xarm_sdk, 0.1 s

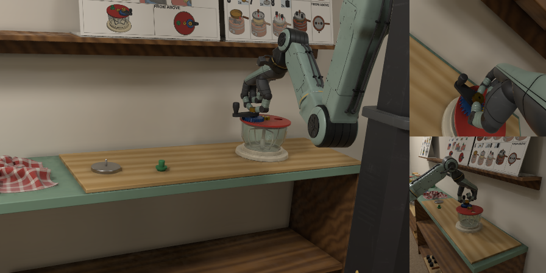R 592 -56 972, 0 1 -100, 100 8 0, 11, tips 22 34 128, 24 76 130, 8 53 85, -13 49 76. Camera -775 794 1303, 86 -43 -25, -43 -90 7
arm.set_servo_cartesian([591.5, -55.8, 971.7, -179.7, -0.3, 94.6])
arm.set_gripper_position(82)
arm.move_thumb(22.5, 34.2, 128.0)
arm.move_index(23.6, 75.9, 129.8)
arm.move_middle(8.3, 52.8, 85.1)
arm.move_ring(-13.2, 48.6, 75.8)

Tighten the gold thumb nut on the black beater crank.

arm.set_servo_cartesian([590.9, -55.9, 971.7, -180.0, 0.1, 76.1])
arm.set_gripper_position(0)
arm.move_thumb(22.5, 39.9, 126.4)
arm.move_index(24.7, 69.2, 127.8)
arm.move_middle(8.3, 52.8, 81.0)
arm.move_ring(-13.2, 48.6, 72.7)
